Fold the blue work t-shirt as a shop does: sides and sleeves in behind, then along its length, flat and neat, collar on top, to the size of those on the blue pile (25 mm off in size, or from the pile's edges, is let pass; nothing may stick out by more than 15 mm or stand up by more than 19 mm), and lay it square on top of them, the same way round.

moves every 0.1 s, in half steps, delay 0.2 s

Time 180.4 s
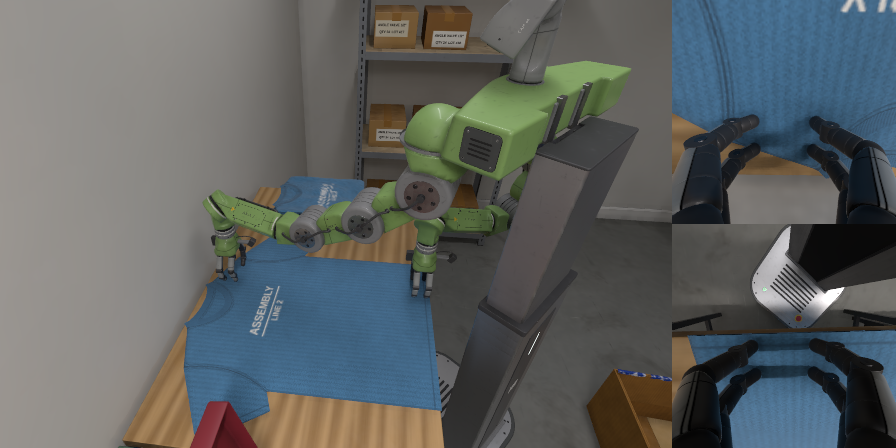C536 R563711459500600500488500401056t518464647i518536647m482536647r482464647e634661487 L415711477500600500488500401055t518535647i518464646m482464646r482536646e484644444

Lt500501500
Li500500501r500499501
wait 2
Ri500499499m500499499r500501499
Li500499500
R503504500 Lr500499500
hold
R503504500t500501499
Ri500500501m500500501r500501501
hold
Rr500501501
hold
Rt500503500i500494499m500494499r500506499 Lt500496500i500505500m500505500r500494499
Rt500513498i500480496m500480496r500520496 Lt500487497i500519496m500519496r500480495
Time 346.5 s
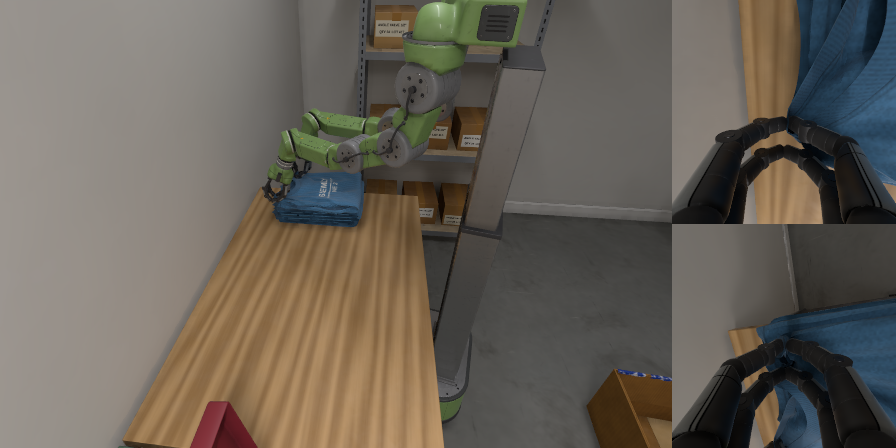C536 R457691605467594509590534474000t518494648i518510648m482506647r482496647e550625574 L437692559464593504592536489000t519510645i518496642m482495643r482505643e515620504

R500486497t500498499i500500499m500502500r500496500 L504484498t500507501i500489503m500492502r500508502
R498484499t500493499i500506499m500507500r500492500 L504482498500500497500t500506500i500491501m500492501r500509501
R501482498500500497500t500498500i500503500m500503500r500497500 L504480498t500502500i500497500r500504501
R501482498t500494500i500507500m500508500r500492500 L505478497500500497500t500507500i500493500m500491500r500509500
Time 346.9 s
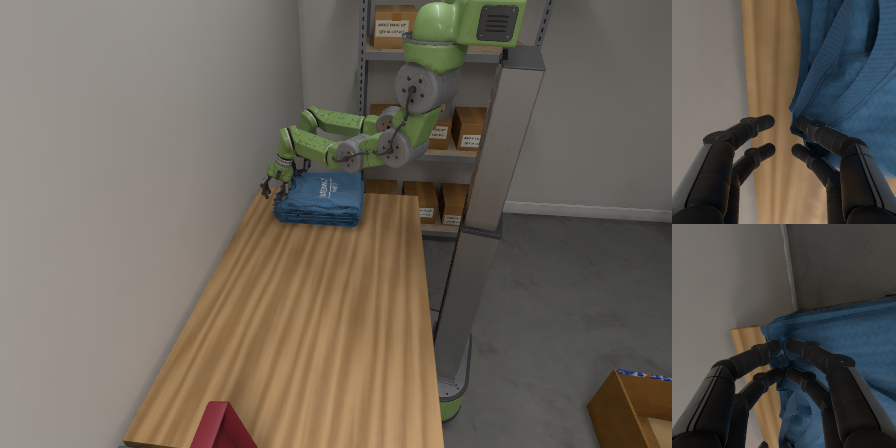C536 R456689605469595509591532474005t518489646i518510646m482510647r482490647e549624574 L438689559465594504593535489022t518520646i518481647m482482646r482517646e515620504

R503484497t500497500i500503500m500504500r500496500 L508478496t500502500i500498500m500497500r500503500
R507482498t500493500i500508500m500508500r500492500 L510476498500500497500t500506500i500493500m500493500r500507500
R510482498t500498500i500503500m500503500r500497500 L513474497t500502500i500497500m500497500r500503500
R510484498t500494500i500507500m500507500r500493500e503490500 L514474496500500497500t500507500i500492500m500492500r500508500e500502500
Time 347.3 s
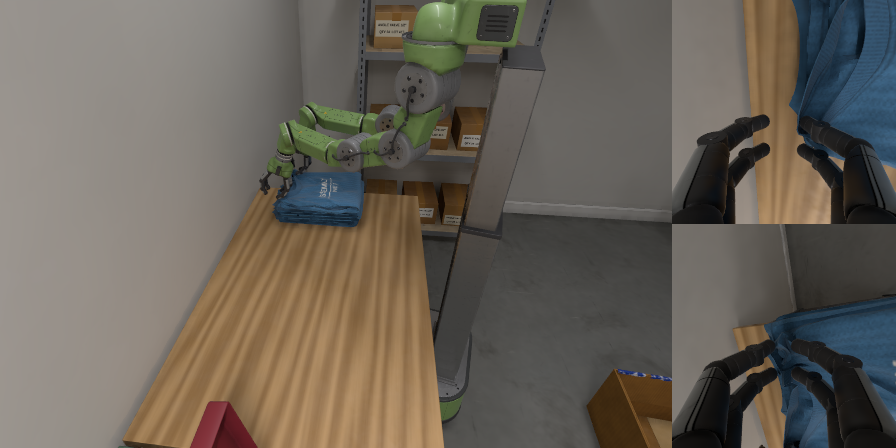C536 R456685605470595509591531474018t518483646i518516646m482517647r482484647e548623574 L439685559467594504594533489033t518525646i518476647m482476646r482524647e515619503

R510486498t500490500i500511500m500511500r500489500 L515476497498500496500t500509500i500491500m500491500r500509500
R507492498t500485500i500515500m500515500r500485500 L508484499
Rt500488500i500512500m500512500r500488500 L504494498
R501498498
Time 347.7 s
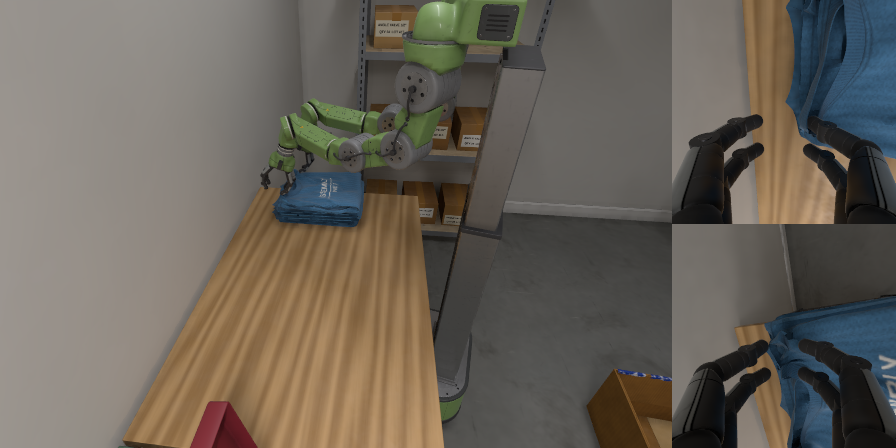C536 R458682605470595509591531474043t518470646i518529646m482529647r482471647e550622574 L442680559469595503594531488053t518535647i518466647m482466647r482534647e517619503

hold
hold
hold
hold
R503498497
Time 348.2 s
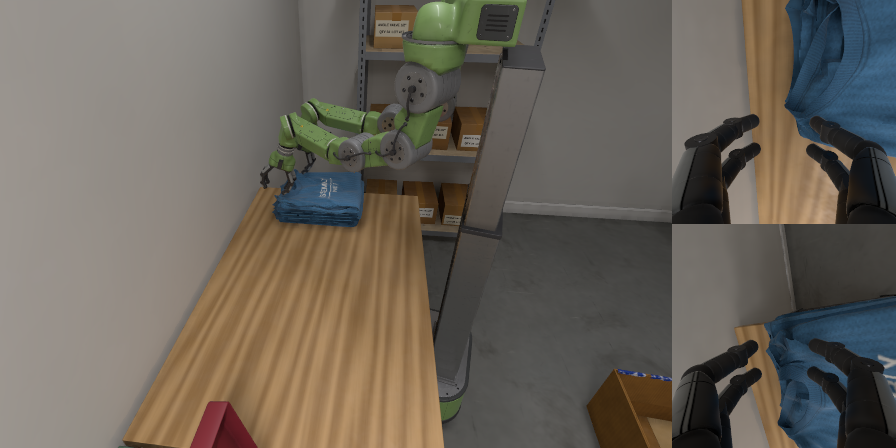C536 R458682605470595509591531474056t518464646i518536646m482536647r482464647e550622574 L442680559469595503594531488055t518536647i518464647m482464646r482535647e517619503

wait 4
L511496496
L519494492501500498500
L533492488
L543488486500500497500
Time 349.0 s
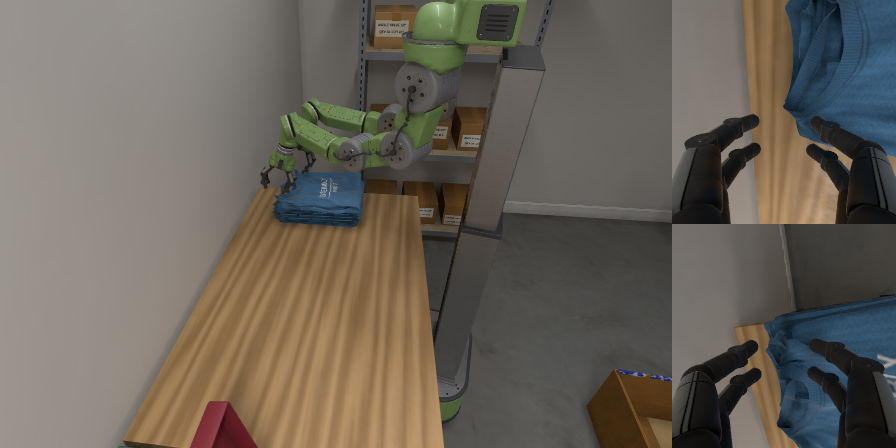C536 R458682605470595509591531474056t518464646i518536646m482536647r482464647e550622574 L442679559469595503594531488055t518536647i518464647m482464646r482535647e517619502

L552488483
L558488483500500497500
L561488482
L558486483498500496500
